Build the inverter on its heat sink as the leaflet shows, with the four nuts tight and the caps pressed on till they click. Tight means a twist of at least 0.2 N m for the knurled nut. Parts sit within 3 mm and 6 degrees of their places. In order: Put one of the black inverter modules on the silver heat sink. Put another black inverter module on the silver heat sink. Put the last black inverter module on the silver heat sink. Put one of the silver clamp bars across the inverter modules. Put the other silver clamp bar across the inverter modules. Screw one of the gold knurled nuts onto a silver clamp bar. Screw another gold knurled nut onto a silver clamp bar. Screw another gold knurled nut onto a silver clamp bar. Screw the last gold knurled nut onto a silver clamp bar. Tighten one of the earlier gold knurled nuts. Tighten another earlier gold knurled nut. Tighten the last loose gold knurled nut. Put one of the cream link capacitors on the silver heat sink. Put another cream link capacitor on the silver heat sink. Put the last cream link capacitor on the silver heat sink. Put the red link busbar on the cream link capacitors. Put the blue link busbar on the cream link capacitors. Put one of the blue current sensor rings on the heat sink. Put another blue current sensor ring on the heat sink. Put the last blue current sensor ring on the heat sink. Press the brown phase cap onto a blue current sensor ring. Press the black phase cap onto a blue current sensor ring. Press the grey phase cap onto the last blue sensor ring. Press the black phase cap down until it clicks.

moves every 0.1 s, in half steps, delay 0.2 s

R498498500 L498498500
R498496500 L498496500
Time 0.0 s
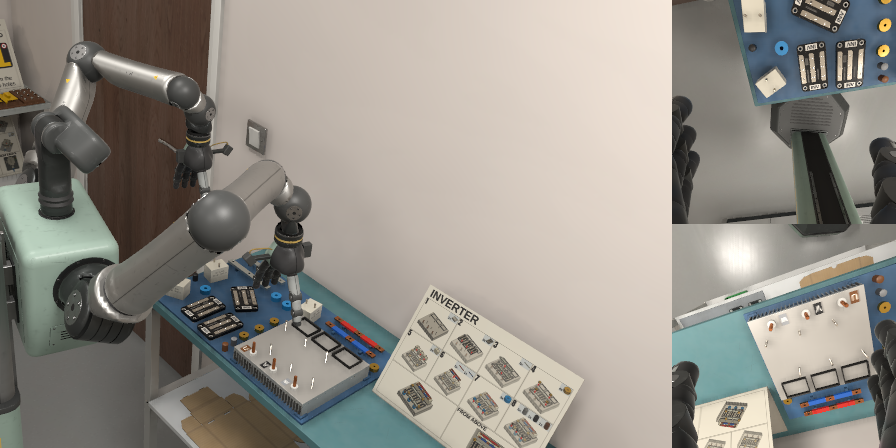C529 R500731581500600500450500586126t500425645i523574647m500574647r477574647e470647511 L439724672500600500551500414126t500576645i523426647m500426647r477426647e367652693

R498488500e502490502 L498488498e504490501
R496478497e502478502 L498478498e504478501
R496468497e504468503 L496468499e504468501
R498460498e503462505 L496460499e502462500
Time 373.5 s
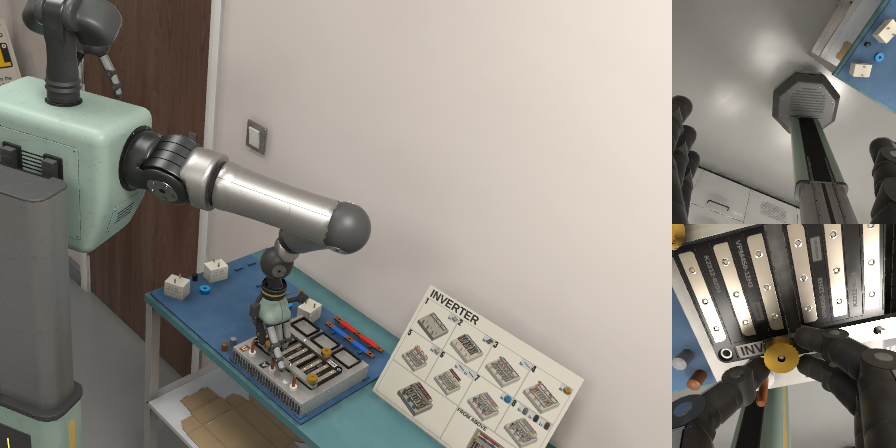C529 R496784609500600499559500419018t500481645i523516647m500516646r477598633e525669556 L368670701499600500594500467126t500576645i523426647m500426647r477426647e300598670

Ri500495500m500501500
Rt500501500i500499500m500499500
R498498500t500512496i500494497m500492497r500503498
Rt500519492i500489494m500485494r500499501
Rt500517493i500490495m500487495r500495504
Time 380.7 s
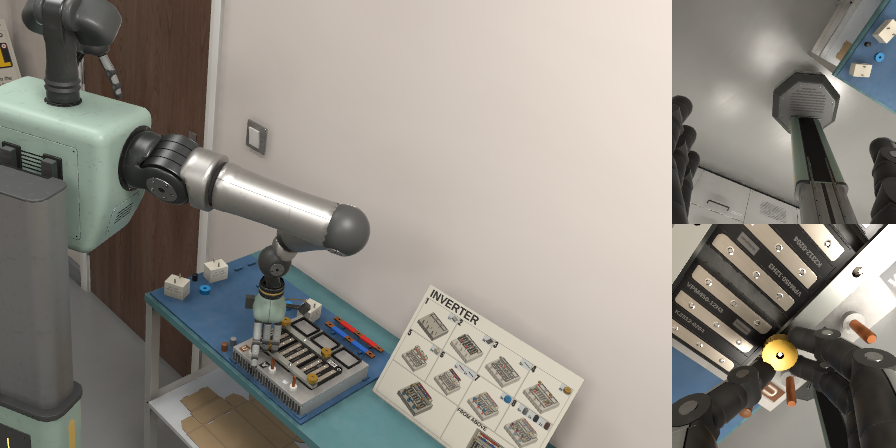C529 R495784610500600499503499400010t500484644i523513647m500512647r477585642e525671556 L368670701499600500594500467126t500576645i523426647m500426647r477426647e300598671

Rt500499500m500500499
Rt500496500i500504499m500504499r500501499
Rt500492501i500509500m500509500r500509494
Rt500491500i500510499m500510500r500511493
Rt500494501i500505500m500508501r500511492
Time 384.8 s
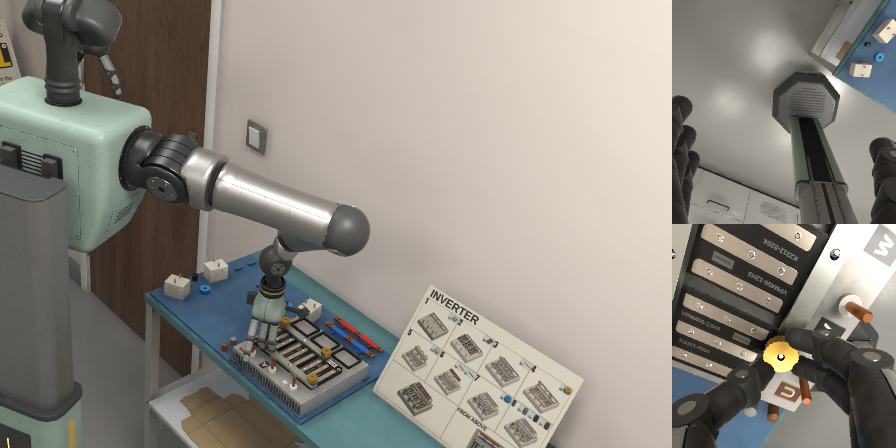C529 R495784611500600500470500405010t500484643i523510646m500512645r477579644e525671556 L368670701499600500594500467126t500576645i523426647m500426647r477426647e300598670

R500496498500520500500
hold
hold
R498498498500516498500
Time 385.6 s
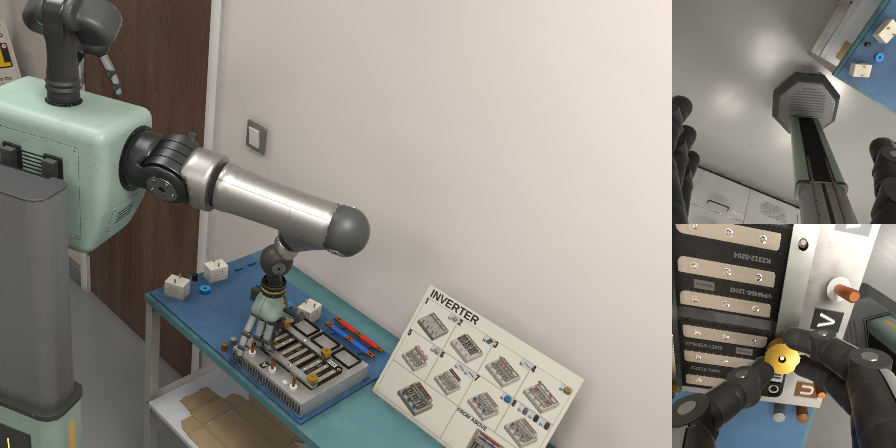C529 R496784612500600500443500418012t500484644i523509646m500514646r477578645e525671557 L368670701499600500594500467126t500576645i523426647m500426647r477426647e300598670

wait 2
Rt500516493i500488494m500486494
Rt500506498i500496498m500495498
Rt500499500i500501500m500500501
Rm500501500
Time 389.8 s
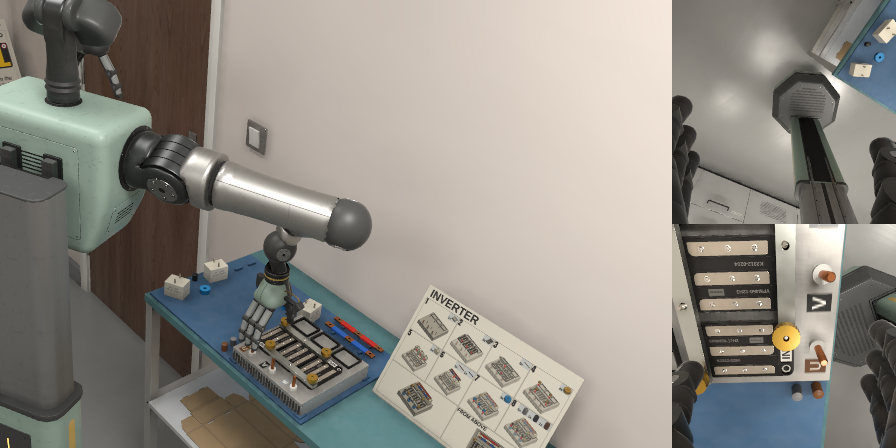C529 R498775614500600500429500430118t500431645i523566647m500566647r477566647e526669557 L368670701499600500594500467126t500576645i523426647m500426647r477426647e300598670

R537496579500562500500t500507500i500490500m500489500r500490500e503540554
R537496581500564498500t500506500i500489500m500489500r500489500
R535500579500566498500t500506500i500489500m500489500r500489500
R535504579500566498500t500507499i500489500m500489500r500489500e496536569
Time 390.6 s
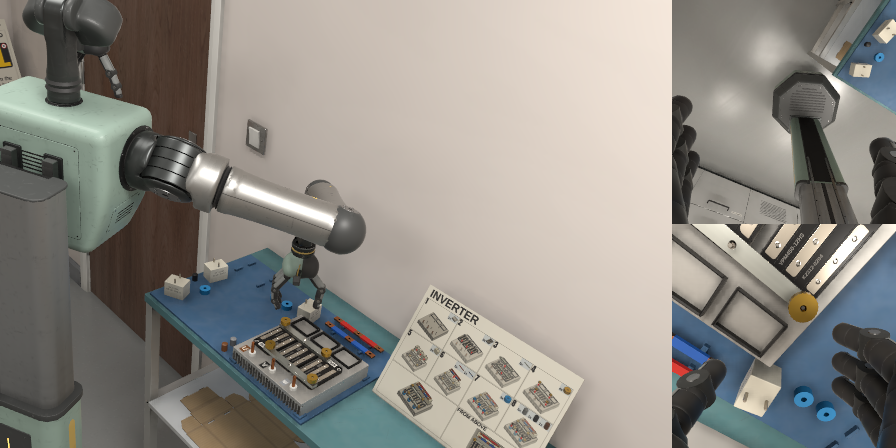C529 R513776648500600500401500516074t500448645i523541647m500541647r477541647e526682583 L368670701499600500594500467126t500576645i523426647m500426647r477426647e300598670

R524516554500546498500t500500499i500499500m500499500r500499500e488510557
R516514534500530498500t500505499i500495499m500495499r500495499e491502543
R507508516500514498500t500501500i500499500m500499500r500499500
R503502507502506498500t500505500r500499500
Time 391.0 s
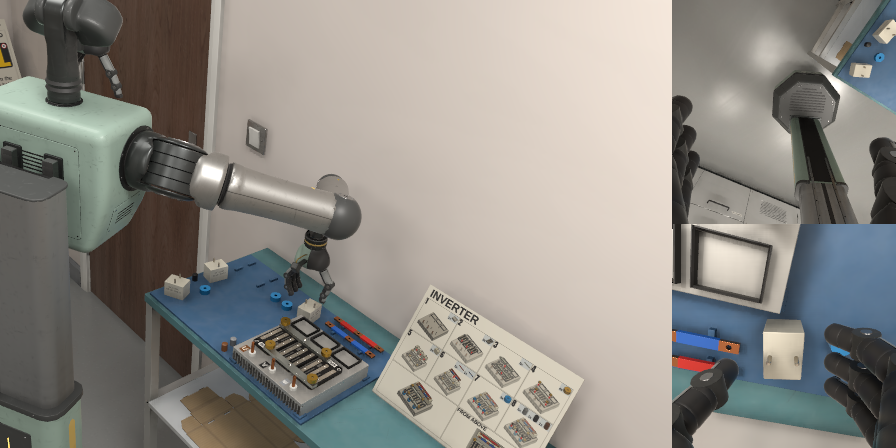C529 R520779663500600499415500553065t500455645i523538647m500538647r477538647e524683595 L368670701499600500594500467126t500576645i523426647m500426647r477426647e300598670

R498500500t500506500i500498500m500498500r500498500
R498498498500500500500t500515498i500493499m500493499r500493499
R498498498t500502500i500501500m500501500r500501500
Ri500503500
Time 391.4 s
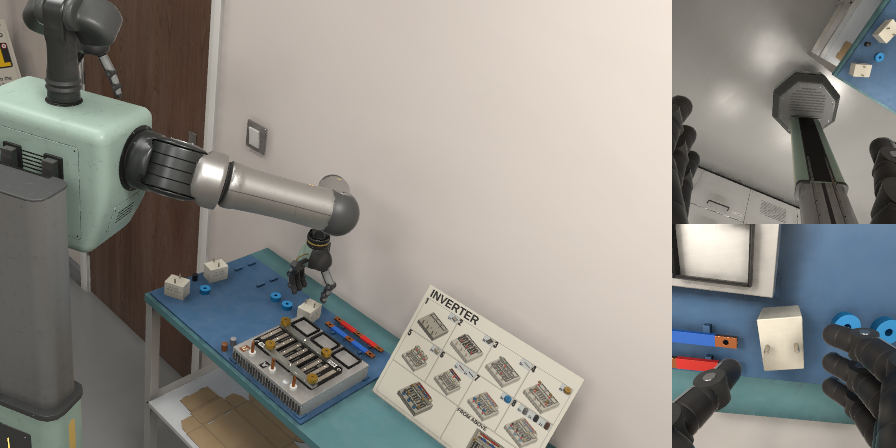C529 R521781664500600500418500557057t500461645i523536647m500536646r477536646e524683596 L368670701500600500594500467126t500576645i523426647m500426647r477426647e300598670

hold
hold
R498506500
R500516500
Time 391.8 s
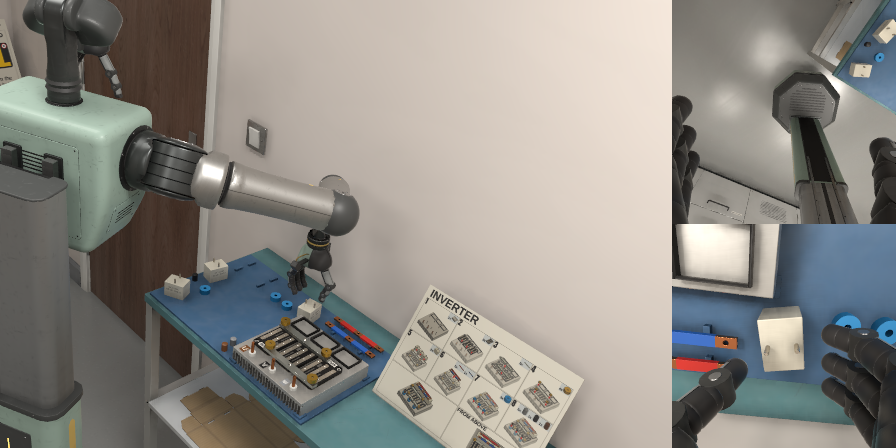C529 R521781664500600500418500557057t500462645i523537646m500537646r477537647e524683596 L368670701499600500594500467126t500576645i523426647m500426647r477426647e300598670

R502524500
R502530500
R500536500
R498536498
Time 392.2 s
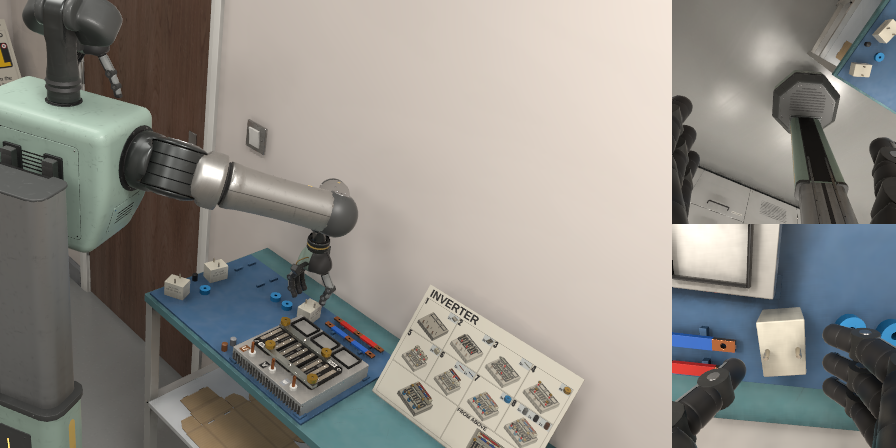C529 R522785665500600500418500557058t500462645i523537646m500537646r477537647e522686597 L368670701499600500594500467126t500576645i523426647m500426647r477426647e300598670

R496526497
R498514498
R498504498
hold
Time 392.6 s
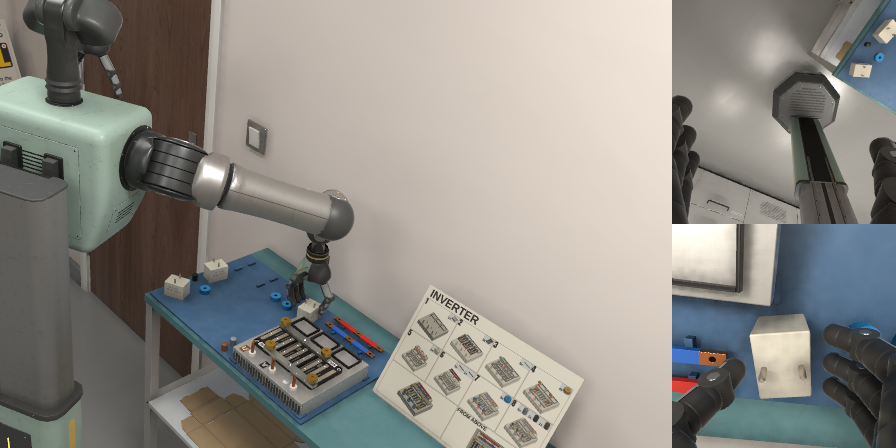C529 R522792665500600500418500557058t500462645i523537646m500537646r477537647e521689599 L368670701499600500594500467126t500576645i523426647m500426647r477426647e300598670

Rt500501500i500499500m500499500r500499500
Rt500505500i500495500m500495500r500495500
Rt500508500i500492500m500492500r500492500
Rt500511500i500489500m500489500r500489500
Rt500503500i500499500m500499500r500499500
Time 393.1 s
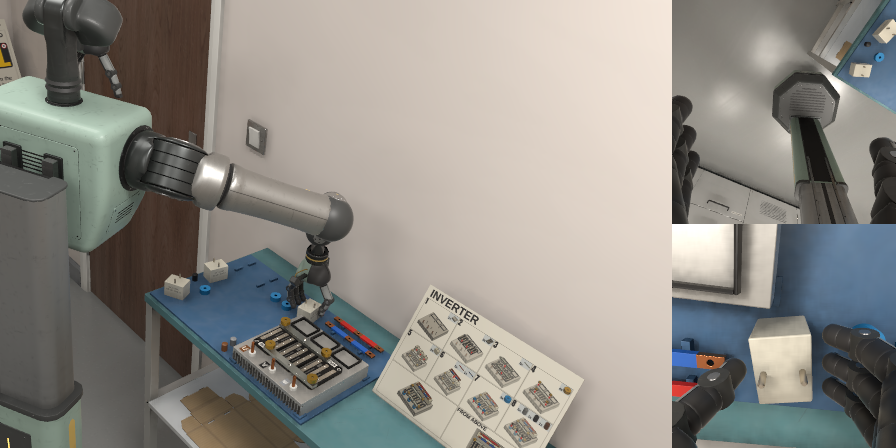C529 R522792665500600500418500557053t500464645i523534646m500535647r477535647e521689599 L368670701499600500594500467126t500576645i523426647m500426647r477426647e300598670

Rt500511498i500495499m500495499r500494499
Rt500520494i500490498m500490498r500490498
Rt500526490i500486496m500486496r500486496
Rt500524491m500487497
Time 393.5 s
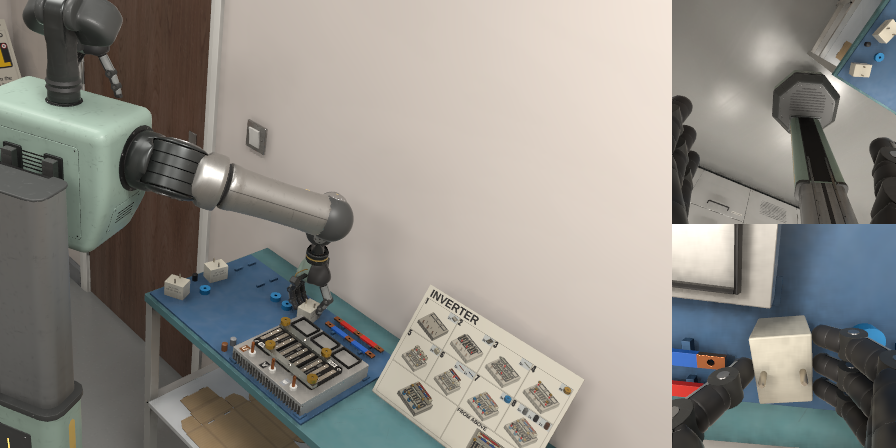C529 R522792665500600500418500557039t500472644i523528646m500528646r477528646e521689598 L368670701499600500594500467126t500576645i523426647m500426647r477426647e300598670

Rt500524491i500486496m500486496r500486496
Rt500523492i500486497m500486497r500486497
R498494500r500487497
R498488500m500487497
R498474500t500522492i500487497
R498462498t500521493
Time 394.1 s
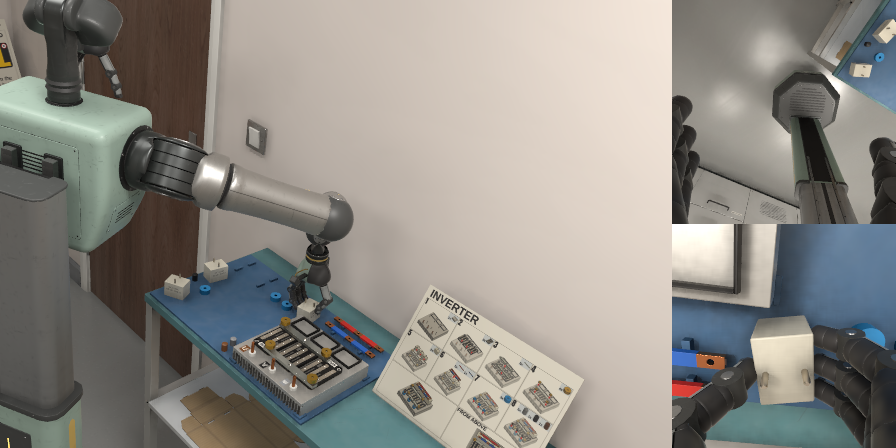C529 R522792665500600500418500557036t500473644i523527646m500527646r477527646e521688598 L368670701499600500594500467126t500576645i523426647m500426647r477426647e300598670

R498460498m500488497r500488497
R496466497i500488497
R496478499
hold
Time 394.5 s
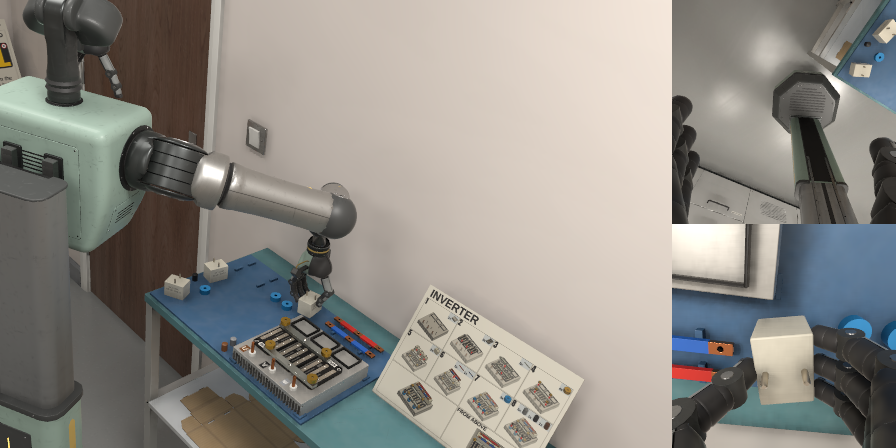C529 R522784665500600500418500557036t500473644i523527646m500527646r477527646e523685597 L368670701499600500594500467126t500576645i523426647m500426647r477426647e300598670

hold
Rt500520493
hold
R498492498
R499482496500502500500
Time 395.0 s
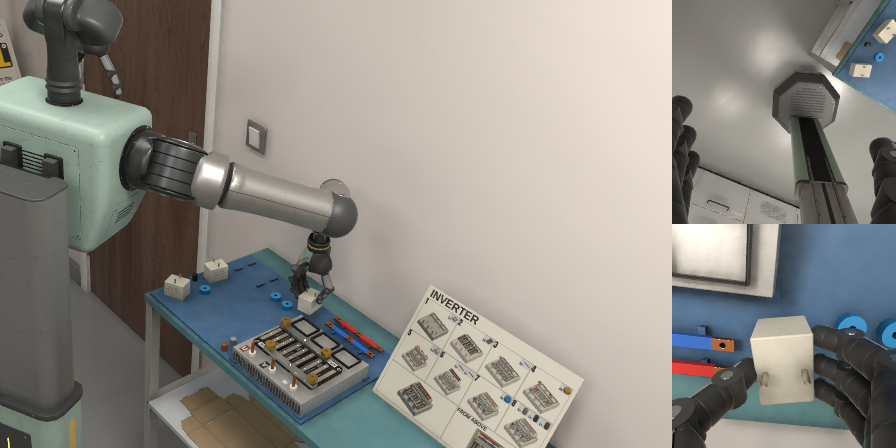C529 R522784665500600500418500557036t500473644i523527646m500527646r477527646e523685597 L368670701499600500594500467126t500576645i523426647m500426647r477426647e300598670

R502474490500508500500
R506468479500520500500
R513468464500534500500
R521474447500550498500
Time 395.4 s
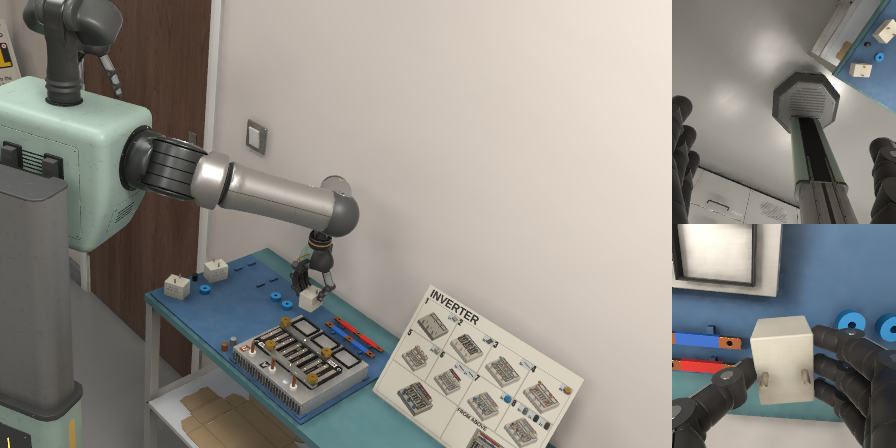C529 R523779663500600500422500563036t500473644i523527646m500527646r477527646e524683594 L368670701499600500594500467126t500576645i523426647m500426647r477426647e300598670

R525482436500560498500
R528486432500564500500
R528488432500566500500
R530488433500566500500
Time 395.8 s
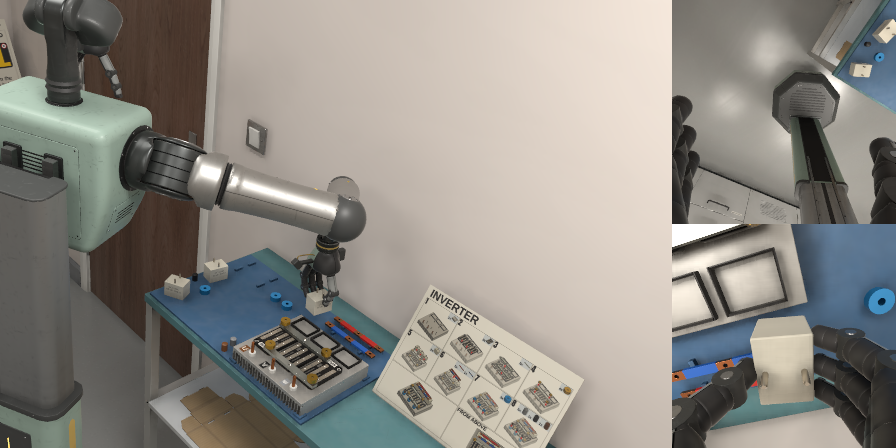C529 R529775650500600500456500590036t500473644i523527646m500527646r477527646e527679581 L368670701499600500594500467126t500576645i523426647m500426647r477426647e300598670

R528492430500566500500
R528496430500566500500
R528498430500568500500
R528500430500568500500
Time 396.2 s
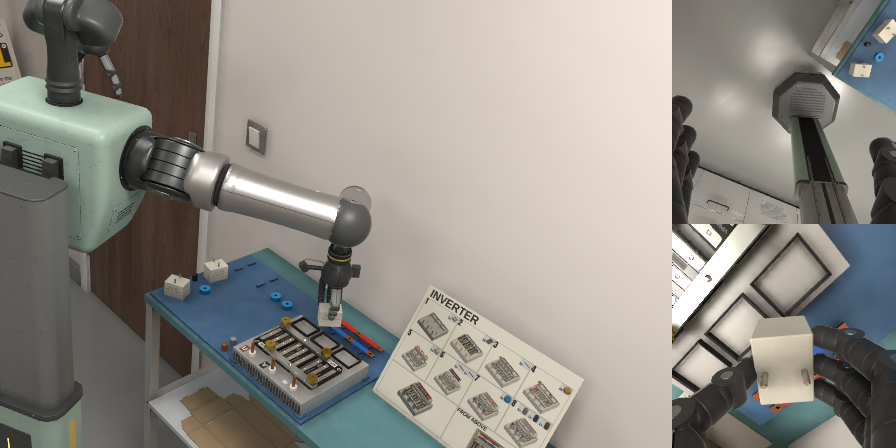C529 R536774635500600500505500600036t500473644i523527646m500527646r477527646e527673568 L368670701499600500594500467126t500576645i523426647m500426647r477426647e300598670

R528502430500566498500
R528504434500562498500
R524506442500554500500
R517510455500544500500
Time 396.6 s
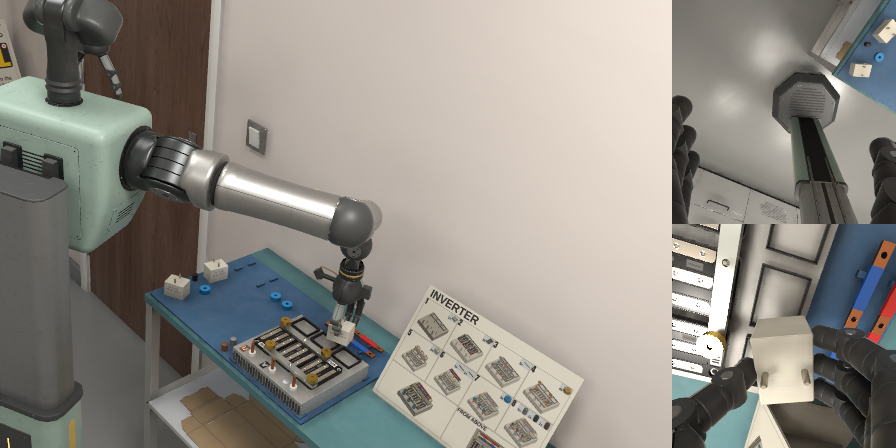C529 R543775620500600500553500585036t500473644i523527646m500527646r477527646e526667558 L368670701499600500594500467126t500576645i523426647m500426647r477426647e300598670

R510512469500530500500
R503510484500514500500
R499506494
hold
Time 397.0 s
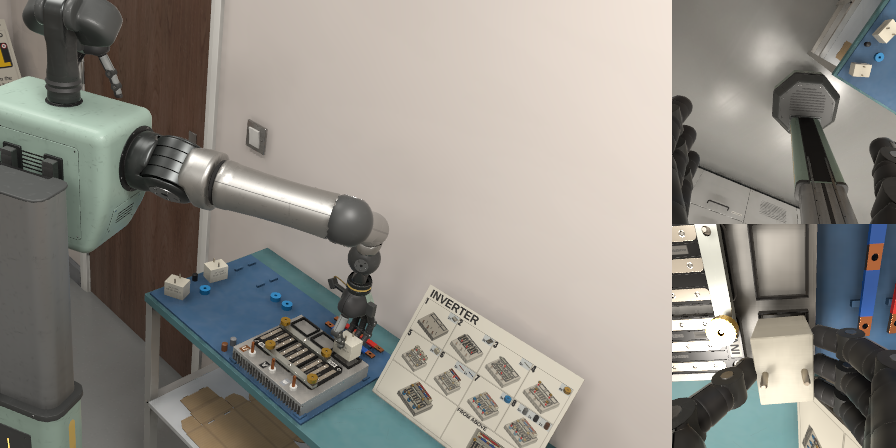C529 R546778613499600500572500570036t500473644i523527646m500527646r477527646e526665555 L368670701499600500594500467126t500576645i523426647m500426647r477426647e300598670

R496498497500500498500
hold
R498496500500500500500
R498496500
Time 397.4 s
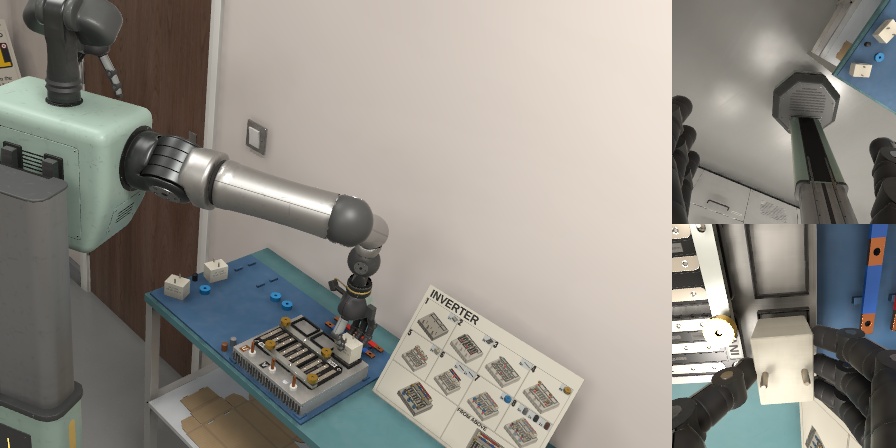C529 R546779613500600500572500570036t500473644i523527646m500527646r477527646e526665555 L368670701499600500594500467126t500576645i523426647m500426647r477426647e300598670

hold
hold
R496498499
R496500499
R498502502
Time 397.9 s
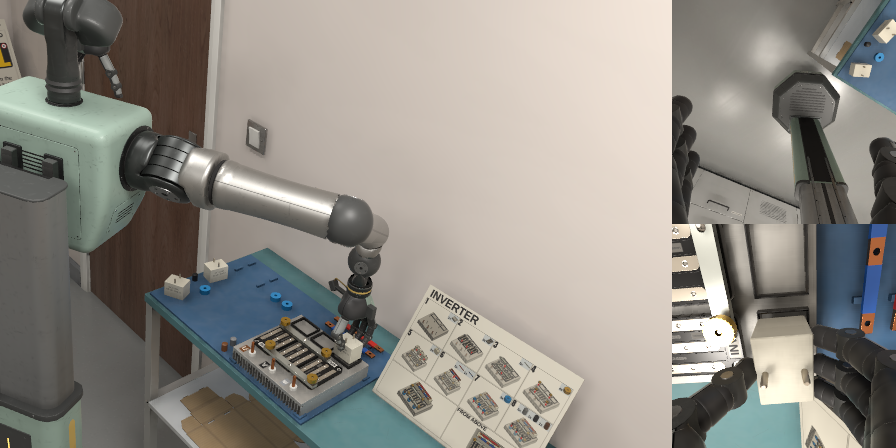C529 R546779613500600500572500570036t500473644i523527646m500527646r477527646e526665555 L368670701499600500594500467126t500576645i523426647m500426647r477426647e300598670

R498504502
R498508500
R498510498
R496510499
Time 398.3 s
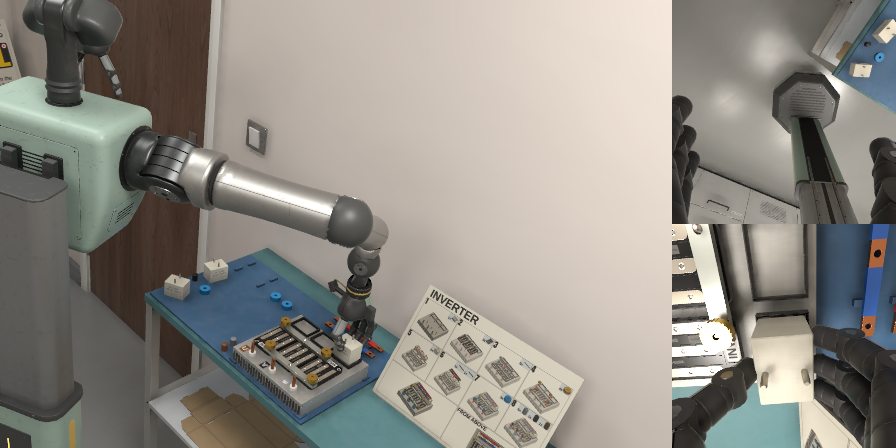C529 R546781614500600500572500570036t500473644i523527646m500527646r477527646e526666556 L368670701499600500594500467126t500576645i523426647m500426647r477426647e300598670

R496508499
hold
hold
hold
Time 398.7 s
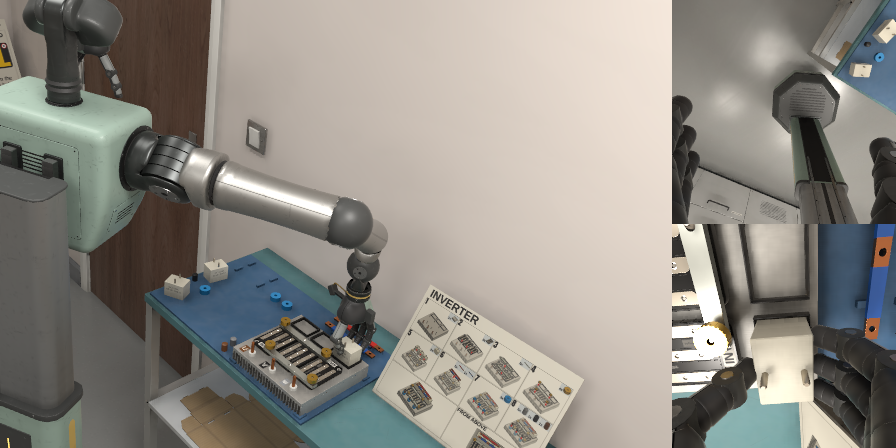C529 R546782614500600500572500570036t500473644i523527646m500527646r477527646e526667556 L368670701499600500594500467126t500576645i523426647m500426647r477426647e300598670

hold
R496502499t500510498i500494499m500494499r500494499
Rt500501500i500499500m500499500r500499500
Rt500499500i500501500m500501500r500501500
hold
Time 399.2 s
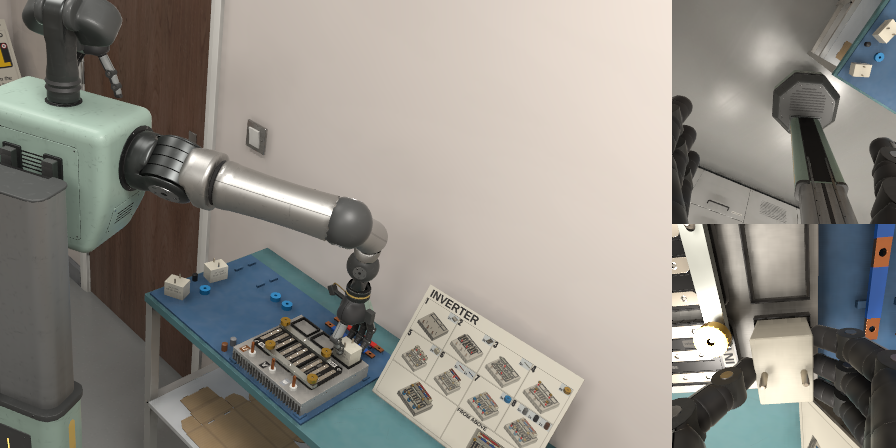C529 R546782614500600500572500570038t500472645i523527646m500527646r477527646e526667556 L368670701499600500594500467126t500576645i523426647m500426647r477426647e300598671

Ri500501500m500501500r500501500
Rt500500499i500501500m500501500r500501500
Rt500497500i500504500m500504500r500504500
Rt500496500
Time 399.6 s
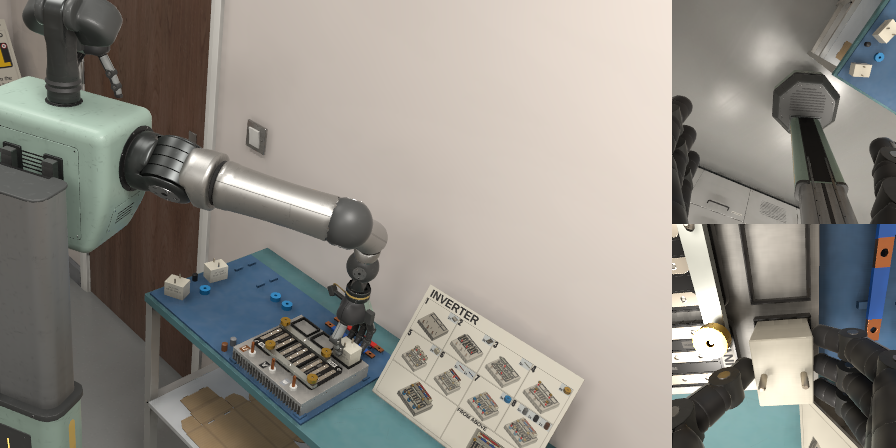C529 R546783614500600500572500570041t500470644i523529646m500529646r477529646e526667557 L368670701499600500594500467126t500576645i523426647m500426647r477426647e300598671

R498496500
hold
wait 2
R498494498
R498488498
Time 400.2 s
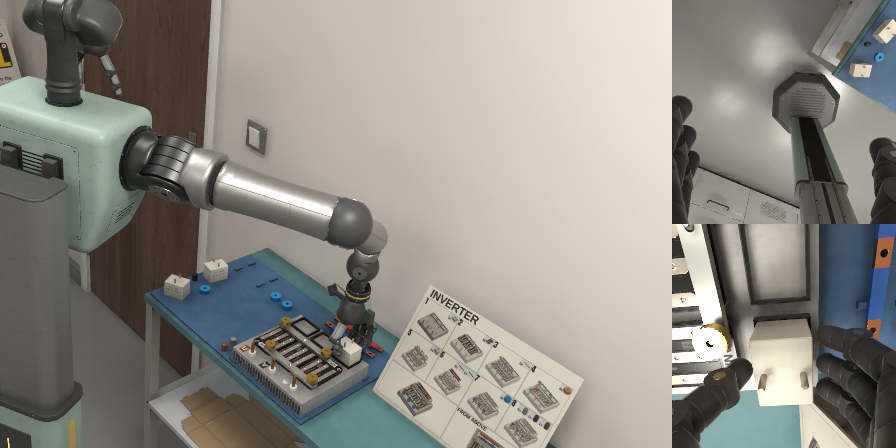C529 R546783614500600500572500570048t500467644i523532646m500532646r477532646e526667557 L368670701499600500594500467126t500576645i523426647m500426647r477426647e300598670

R496480501
R491468504500498500500
R483460513500494500500t500496500i500504500m500504500r500504500
R468462526500488500500t500495500i500505500m500505500r500505500
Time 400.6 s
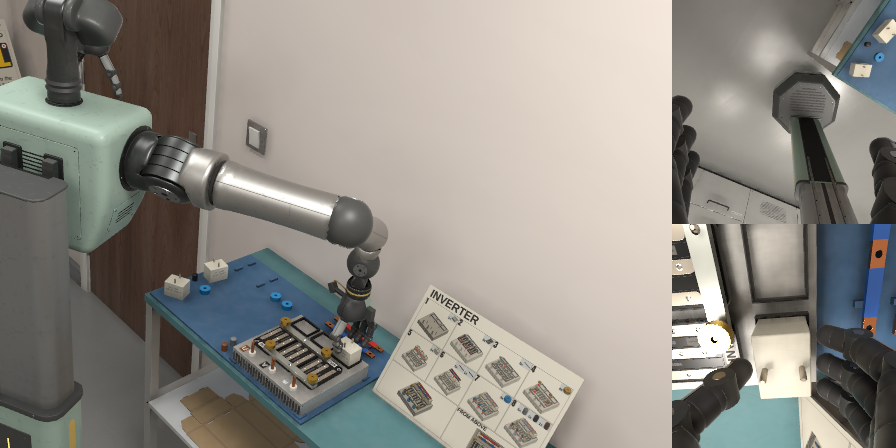C529 R545779614500600500571500570048t500467644i523532646m500532646r477532646e526665556 L368670701499600500594500467126t500576645i523426647m500426647r477426647e300598670

R452472543500482500500
R437486557500476500500
R429494567500472500500
R424498570498470500500e507538557
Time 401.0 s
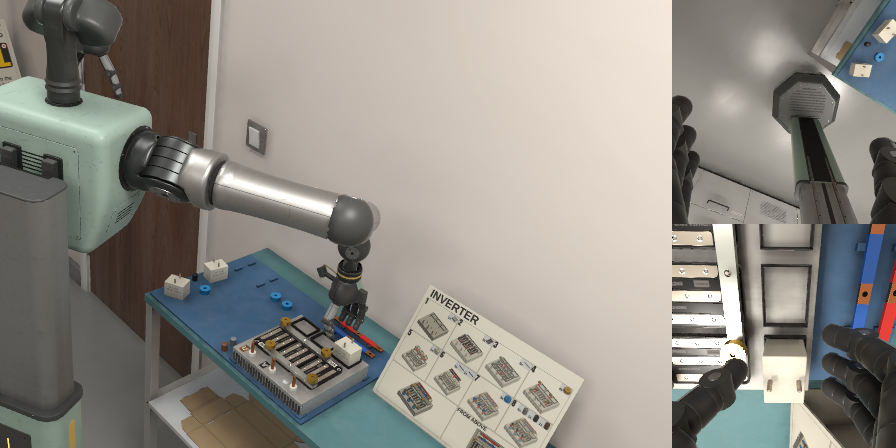C529 R536773623500600500561500579056t500463644i523537646m500537646r477537646e526667558 L368670701499600500594500467126t500576645i523426647m500426647r477426647e300598670

R424498572500470500500e505536564
R424498570500470500500e502536570
R423500570500470500500
R425498568500472500500
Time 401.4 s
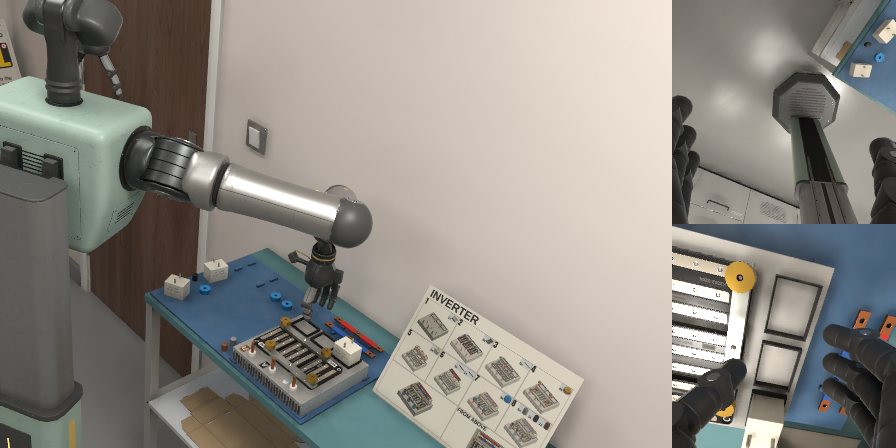C529 R519773639500600500541500591057t500462644i523537646m500537646r477537646e527675571 L368670701499600500594501467126t500576645i523426647m500426647r477426647e300598670

R423498570500470500500e493524586
R423500570500470500500e491504594
R424500570500470500500e486494599
R424504570500472500500e482486600
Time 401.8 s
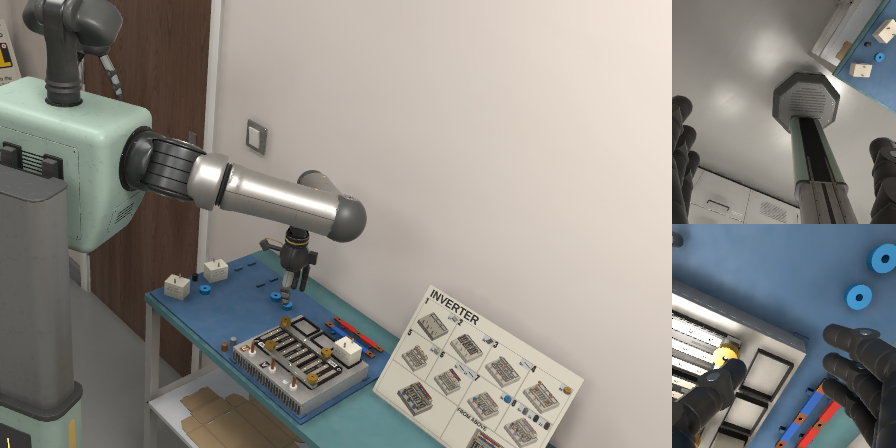C529 R503773655500600500520500598057t500462644i523537646m500537646r477537646e526680589 L368670701499600500594501467126t500576645i523426647m500426647r477426647e300598670

R425506568500472500500e475480603
R425506566500470500500e467480601
R427506569500470500500e460488596
R427508569502472500500
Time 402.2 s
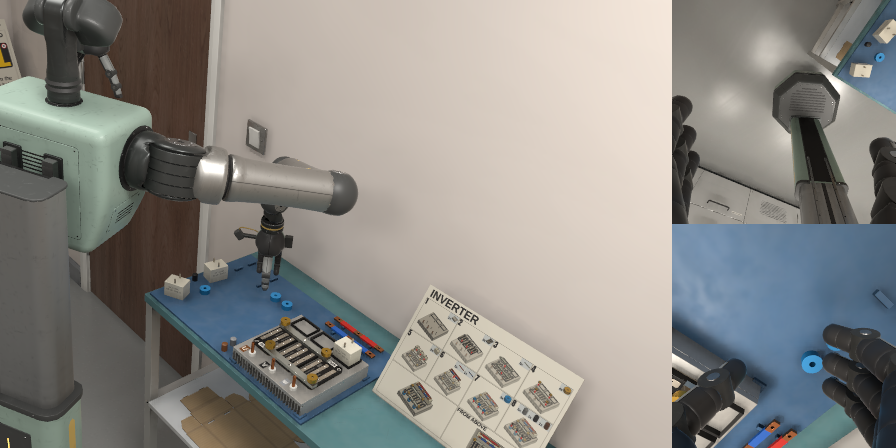C529 R486774670500600499497501600057t500462644i523537646m500537646r477537646e520676612 L368670701499600500594501467126t500576645i523426647m500426647r477426647e300598670

R427508569502472500500
R425508566500470500500
R425508568500470500500
R427508569500470500500
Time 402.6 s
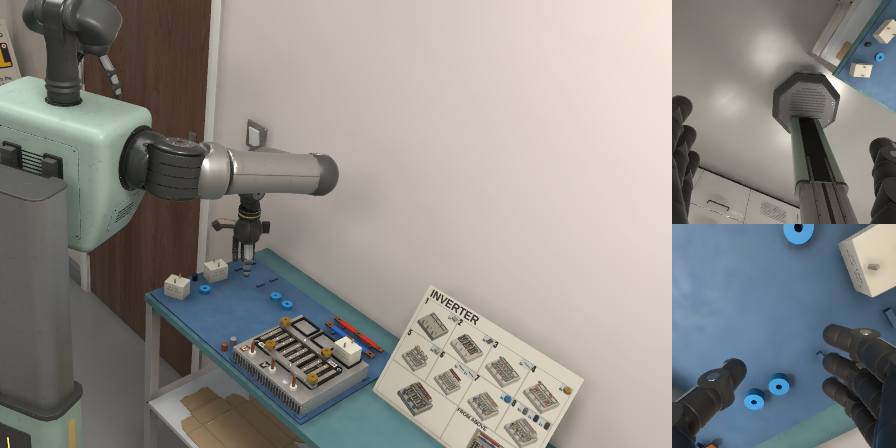C529 R470777686500600500475501597057t500462644i523537646m500537646r477537646e508678631 L368670701499600500594500467126t500576645i523426647m500426647r477426647e300598670

R430508563502472500500e429502567
R440510553502476500500
R458512538502482500500
R475512521502490500500
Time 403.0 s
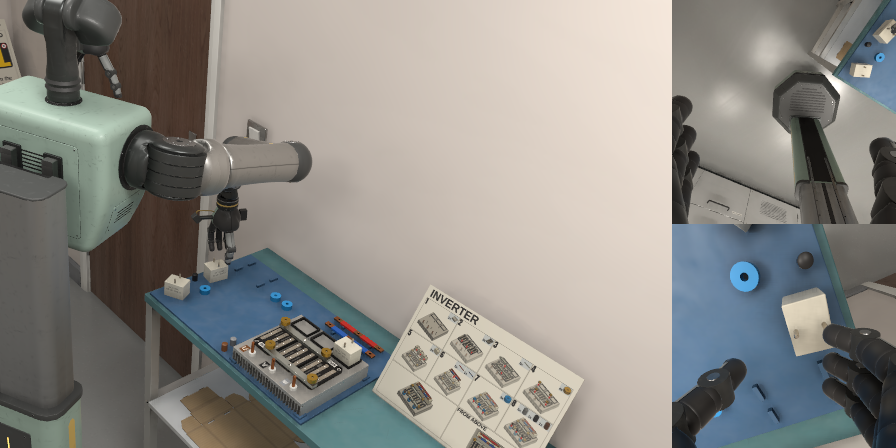C529 R455779700500600499455501589057t500462644i523537646m500537646r477537646e494679645 L368670701500600500594500467126t500576645i523426647m500426647r477426647e300598670

R488506508
R498502502500498500500
R500500498
hold
